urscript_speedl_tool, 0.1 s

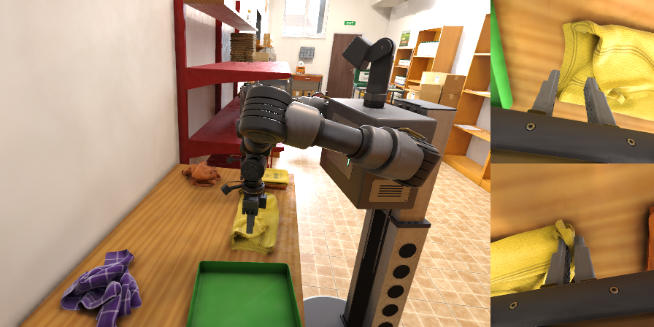R 31 583 1179, 0 100 0, 13 0 99, 7. L 39 528 811, -1 100 0, 13 0 99, 32. Base. Camera 1414, 2 36 93, 100 -4 0

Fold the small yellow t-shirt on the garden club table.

speedl(in_tool([-0.008, -0.002, 0.007, 0.00, 0.00, 0.00]), a=5) # right
rq_move(237) # right
speedl(in_tool([0.000, 0.001, 0.038, 0.00, 0.00, 0.00]), a=5) # left
rq_move(180) # left
set_base([0.000, 0.000, 0.00])
